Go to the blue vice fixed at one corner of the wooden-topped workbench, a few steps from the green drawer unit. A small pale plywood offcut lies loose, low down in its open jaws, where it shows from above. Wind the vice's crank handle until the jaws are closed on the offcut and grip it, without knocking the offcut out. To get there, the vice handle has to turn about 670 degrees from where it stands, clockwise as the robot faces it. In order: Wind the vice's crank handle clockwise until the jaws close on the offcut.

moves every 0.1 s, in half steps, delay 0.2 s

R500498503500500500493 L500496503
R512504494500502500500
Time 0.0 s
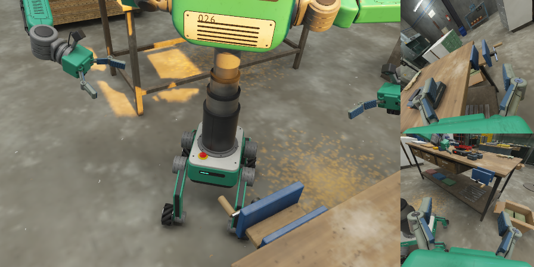C542 R443626441588531465459514410116e370586537 L616626406433521429437535569116e693590515

R530516481499506502482
R553528465499510504500 L500498500
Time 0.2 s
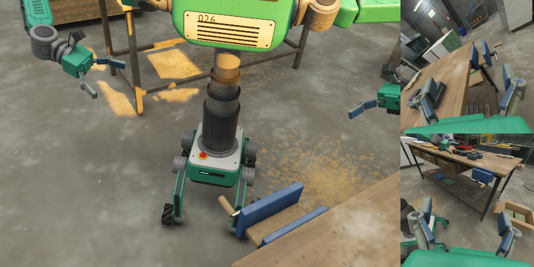C542 R444626440588531465459514410116e370586537 L616626406433521429437535569116e693589515

R567538453499514504472
R575544446499516504500
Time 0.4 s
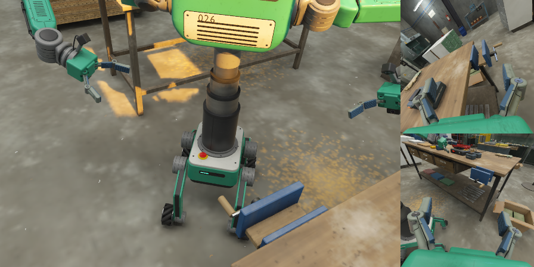C542 R448628438587532462457513411112e370584534 L615626406433521429437535569116e693589515

R575546446499518504489 L500498503
R575546446499518504500
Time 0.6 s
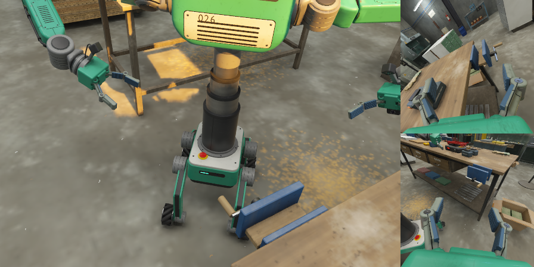C542 R456633432584533458452512413088e371582525 L616626406433521429437535569116e693589514

R573546445499518504489
R571546444498518506500
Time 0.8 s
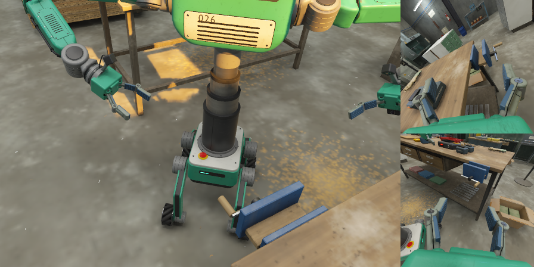C542 R464638426581535453446511416077e373583516 L616626406433521429437535569116e693589514

R570546443498520506489
R570546443496520505500
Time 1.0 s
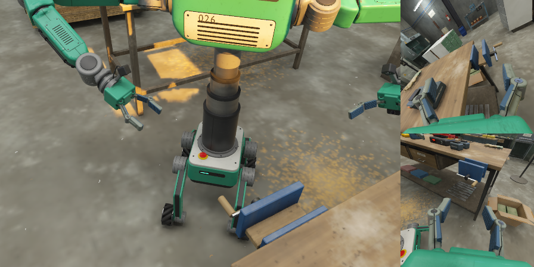C542 R473644420577536448441510420066e376588506 L616626406433521429437535569116e693589515

R570546443498520503490e543578425
R568546442499520504500e556568422
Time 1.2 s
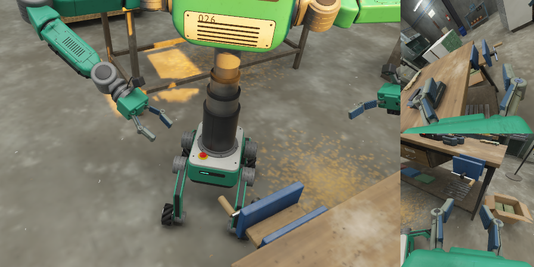C542 R481649414573538443436508424055e379596498 L616626406433521429437535569116e693589515

R570544443498520506500
R570546443498520506500
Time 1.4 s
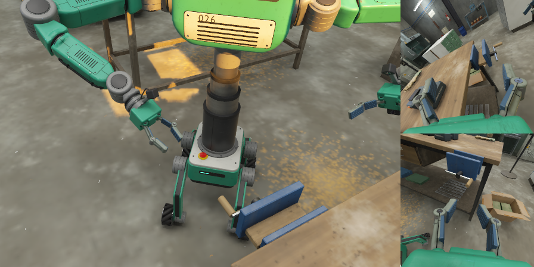C542 R488654408568539438431507428044e384604489 L616626406433521429437535569116e693589515

R570546443498522506500
R571546444498522506500
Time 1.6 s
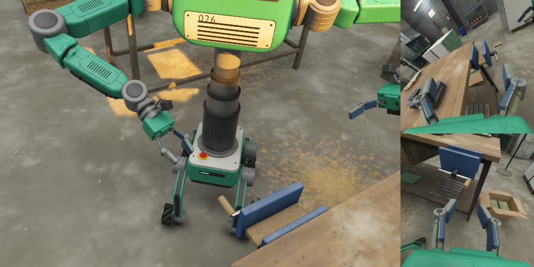C542 R496660402563540433426505433044e391611481 L616626406433521429437535569116e693589515

R571544444498522506500
R564536451499518504500
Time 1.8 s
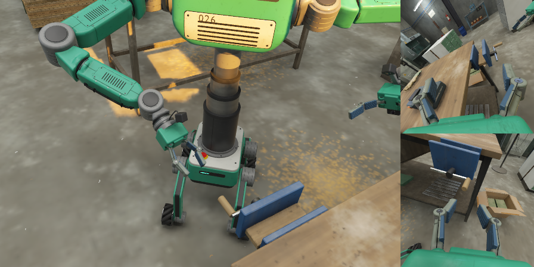C542 R504665396557541429421503439044e399617474 L616626406433521429437535569116e693589515

R548528464499514504500
R528514481499510502500
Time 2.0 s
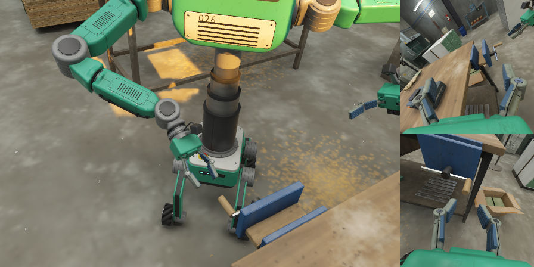C542 R512670390551542425417502445044e409623468 L616626406433521429437535569116e693589515

R509504495
R498496499
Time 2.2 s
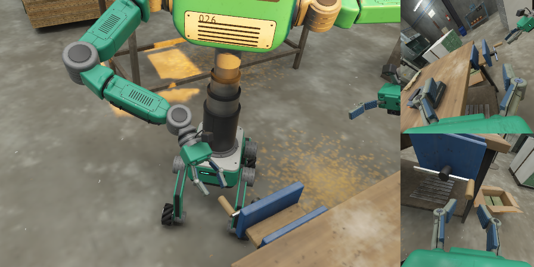C542 R517673386547543423414500448044e417626464 L616626406433521429437535569116e693589515

hold
hold
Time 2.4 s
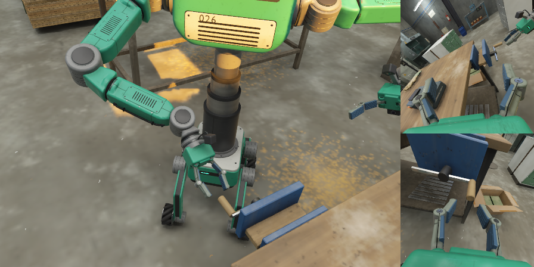C542 R518674386546543422414500449044e419628464 L616626406433521429437535569116e693589515

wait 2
R496494502
hold
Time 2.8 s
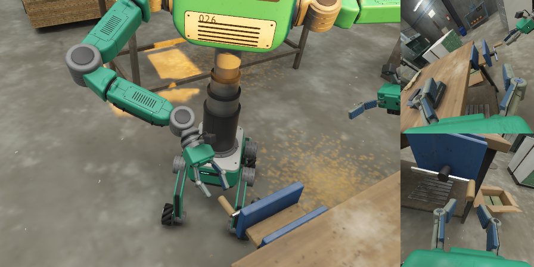C542 R518673386546542422414500449044e419628464 L616626406433521429437535569116e693589515

hold
R500496500500500500496
